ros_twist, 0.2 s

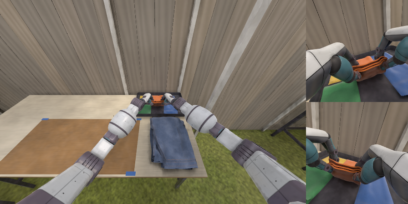R 844 -92 892, 32 39 -86, 94 0 35, 4, tips 21 49 154, 30 73 156, 6 74 154. L 843 7 892, 32 -39 -86, -94 0 -35, 3, tips 20 -48 154, 30 -71 156, 6 -71 154. Base. Head 0 42. Camera 121 0 1549, 74 0 -67, 0 -100 0

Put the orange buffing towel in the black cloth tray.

right_twist: {linear: {x: -0.031, y: -0.002, z: -0.048}, angular: {x: -0.02, y: 0.04, z: 0.00}}
right_gripper: {position: 0.000}
right_thumb: {thumb_x: 0.000, thumb_y: 0.000, thumb_z: 0.000}
right_index: {index_x: 0.000, index_y: 0.000, index_z: 0.000}
right_middle: {middle_x: 0.000, middle_y: 0.000, middle_z: 0.000}
left_twist: {linear: {x: -0.029, y: -0.001, z: -0.048}, angular: {x: 0.00, y: 0.05, z: 0.01}}
left_gripper: {position: 0.000}
left_thumb: {thumb_x: 0.000, thumb_y: 0.000, thumb_z: 0.000}
left_index: {index_x: 0.000, index_y: 0.000, index_z: 0.000}
left_middle: {middle_x: 0.000, middle_y: 0.000, middle_z: 0.000}
cmd_vel: {linear: {x: 0.000, y: 0.000}, angular: {z: 0.00}}
head: {pan: 0.00, tilt: 0.00}
